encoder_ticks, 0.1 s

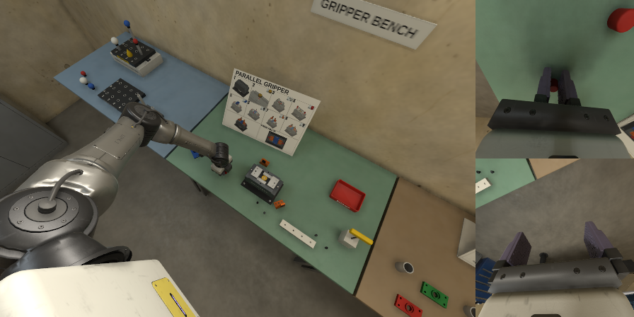R joints -31 104 7 120 88 -63 35, 368 -456 366, 0 0 -100, 0 -100 0, 94. L joints 46 47 -100 77 -117 45 -36, 411 354 16, 0 0 -100, 99 17 0, 16. Torso joints 630. Base. Head 45 64. Camera 204 44 898, 31 31 -90, 71 -71 0
1690,3227,2129,3416,3046,1336,2450,94,2570,2582,915,2924,713,2556,1640,16,630,0,0,2048,2559,2777

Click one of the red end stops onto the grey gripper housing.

1688,3228,2130,3416,3046,1337,2451,94,2578,2593,916,2947,708,2568,1650,7,630,0,0,2048,2559,2777
